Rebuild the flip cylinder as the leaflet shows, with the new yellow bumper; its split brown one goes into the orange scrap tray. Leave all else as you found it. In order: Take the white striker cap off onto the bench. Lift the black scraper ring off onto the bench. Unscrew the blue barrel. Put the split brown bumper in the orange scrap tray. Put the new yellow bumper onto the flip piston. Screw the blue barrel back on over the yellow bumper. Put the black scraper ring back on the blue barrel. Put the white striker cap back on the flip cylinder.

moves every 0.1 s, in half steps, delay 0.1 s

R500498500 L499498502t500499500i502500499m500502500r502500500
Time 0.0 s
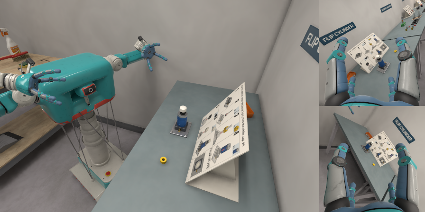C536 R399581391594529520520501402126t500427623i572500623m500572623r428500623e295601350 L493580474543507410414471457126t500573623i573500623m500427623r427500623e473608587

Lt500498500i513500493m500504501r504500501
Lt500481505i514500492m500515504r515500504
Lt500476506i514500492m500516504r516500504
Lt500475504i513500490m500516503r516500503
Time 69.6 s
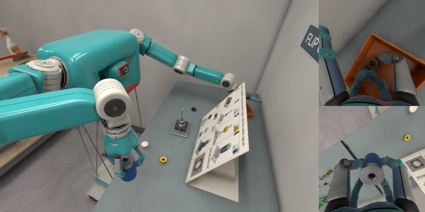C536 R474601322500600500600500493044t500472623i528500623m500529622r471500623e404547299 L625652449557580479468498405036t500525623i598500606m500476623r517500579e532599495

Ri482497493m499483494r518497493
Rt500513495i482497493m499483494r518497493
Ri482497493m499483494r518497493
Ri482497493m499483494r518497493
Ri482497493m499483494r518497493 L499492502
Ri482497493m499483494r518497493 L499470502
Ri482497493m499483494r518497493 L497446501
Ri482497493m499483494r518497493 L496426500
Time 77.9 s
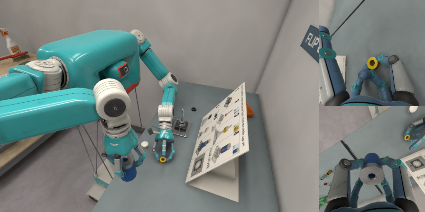C536 R474601322500600500600500493044t500472623i528500623m500530623r471500623e404547299 L502654362493559420400499507023t500520624i598500606m500484624r517500579e512619477

Ri482497493m499483494r518497493 L499494502
Ri482497493m499483494r518497493 L499474502
Ri482497493m499483494r518497493 L500450504
Ri482497493m499483494r518497493 L506430520500496500500
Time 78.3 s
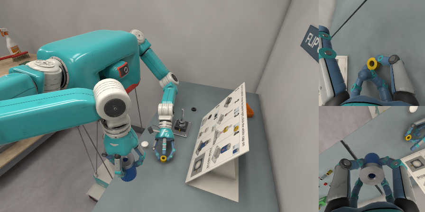C536 R474601322500600500600500493044t500472623i528500623m500530623r471500623e404547299 L502649363494559420400499507023t500520623i598500606m500483624r517500579e514618478

Ri482497493m499483494r518497493 L515418537500492500500
Ri482497493m499483494r518497493 L524418554500488500500
Ri482497493m499483494r518497493 L529424565500486500500
Ri482497493m499483494r518497493 L532430573500484500500e519494556
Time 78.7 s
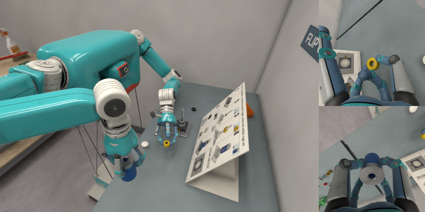C536 R474601322500600500600500493044t500472623i528500623m500530623r471500623e404547299 L507632374500559419400499499023t500519623i598500606m500483624r517500579e519615486

Ri482497493m499483494r518497493 L534434578500484500500e517492557
Ri482497493m499483494r518497493 L537440581500484500500e519488563
Ri482497493m499483494r518497493 L538448584500484500500e517486566
Ri482497493m499483494r518497493 L541458587501484498500e512486573
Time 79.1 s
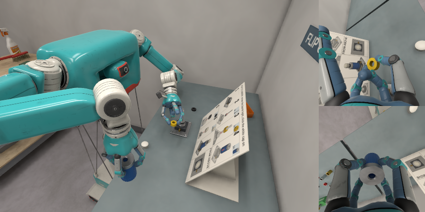C536 R474602322500600500600500493044t500472623i528500623m500530623r471500623e404547299 L516619391510559420401499486023t500519623i598500606m500483624r517500579e523613500

Ri482497493m499483494r518497493 L540466589501484498500
Ri482497493m499483494r518497493 L539476587500486500500
Ri482497493m499483494r518497493 L536486579500486500500
Ri482497493m499483494r518497493 L524504554500490500500
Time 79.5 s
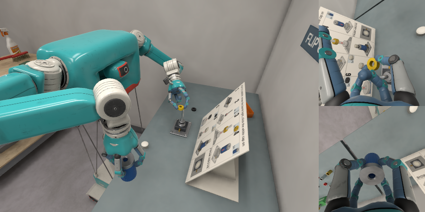C536 R474601322500600500600500493044t500472623i528500623m500530623r471500623e404547299 L525614410519559422403499475023t500519623i598500606m500483624r517500579e524610518

Ri482497493m499483494r518497493 L515520531
Ri482497493m499483494r518497493 L506518511500498500500
Ri482497493m499483494r518497493 L500508504
Ri482497493m499483494r518497493
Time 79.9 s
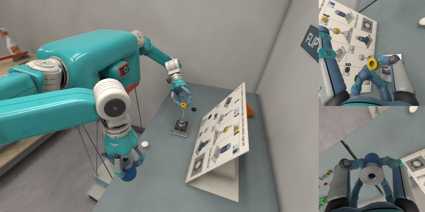C536 R474601322500600500600500493044t500472623i528500623m500530623r471500623e404547299 L527618414521559422404499473023t500519623i598500606m500483624r517500579e521610523

Ri482497493m499483494r518497493
Ri482497493m499483494r518497493
Ri482497493m499483494r518497493
Ri482497493m499483494r518497493 L500500500
Ri482497493m499483494r518497493 L500508500
Ri482497493m499483494r518497493 L500518500
